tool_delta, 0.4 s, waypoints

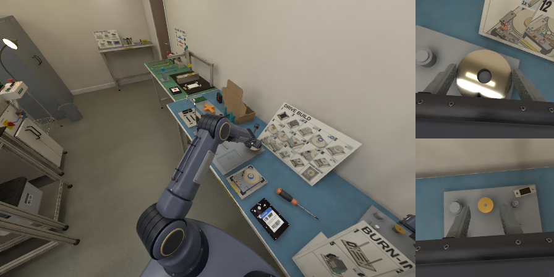R 812 654 127, 49 82 29, 51 0 -86, 47. L 304 683 620, 44 77 47, 74 0 -68, 92. Camera 736, 0 71 70, 100 0 0

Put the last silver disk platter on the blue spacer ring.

R500500500 L519501479500500500491
